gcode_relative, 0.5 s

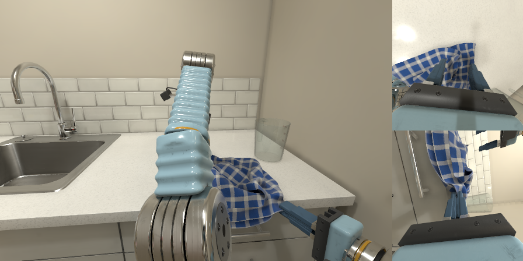R 221 398 912, -37 93 -7, -2 7 100, 3. L 8 586 1020, -6 37 -93, 65 72 24, 56. Camera -20 95 1204, 9 95 -29, 100 -9 0

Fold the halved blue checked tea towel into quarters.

T1 G91 G1 X0.0 Y0.0 Z0.0 A0.0 B0.0 C0.0 S0.1
T2 G91 G1 X0.0 Y-1.0 Z3.8 A1.0 B0.0 C0.0 S55.9
